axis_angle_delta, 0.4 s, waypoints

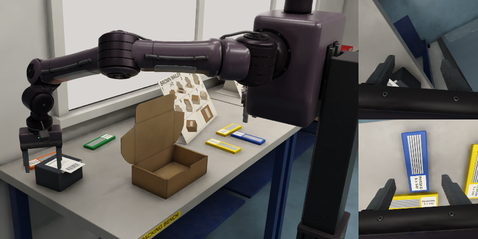R 359 -531 109, 0 0 -100, 8 100 0, 76. L 612 400 172, 7 -5 -100, 61 79 0, 76. Base. Camera -269 1089 737, 49 -79 -36, -84 -54 4

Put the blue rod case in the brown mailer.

right position: 0.0 -0.4 -9.5; rotation: 0.49 0.87 -0.02 0.2; gripper: 4.0
left position: 0.0 0.0 0.0
base: 0.0 0.0 0.0
